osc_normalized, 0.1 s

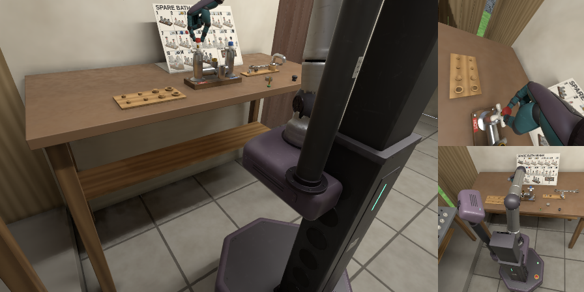R 544 77 1016, 0 1 -100, 70 71 1, 5, tips 14 32 124, 16 59 125, 7 45 63, -10 43 56, -22 42 51. Base. Camera -276 549 1151, 69 -50 -53, -56 -83 5

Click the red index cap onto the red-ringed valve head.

[0.000, 0.000, 0.000, 0.000, 0.000, 0.000, 1.00, 0.000, 0.000, 0.000, 0.000, 0.000, 0.000, 0.000, 0.000, 0.000, 0.000, 0.000, 0.000, 0.000, 0.000, 0.000, 0.000, 0.000, 0.000]
